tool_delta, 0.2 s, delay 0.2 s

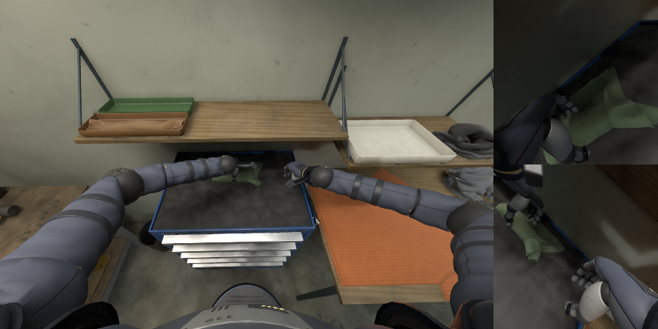R 189 598 438, -5 99 15, -30 -15 94, 38, tips 15 21 124, 21 73 126, 4 73 125, -12 73 121, -27 75 109. L -60 648 507, 0 100 3, -1 3 -100, 65, tips 15 -6 124, 21 -87 125, 4 -87 125, -12 -87 122, -27 -88 110. Base. Head 0 49. Camera 1645, 0 75 66, 100 0 0

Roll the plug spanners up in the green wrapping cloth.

R500500500500500500499t500500500m500500500r500500500l500500500 L500500503500500500500t500500500i500500500m500500500r500500500l500498500 B500500500 E500500
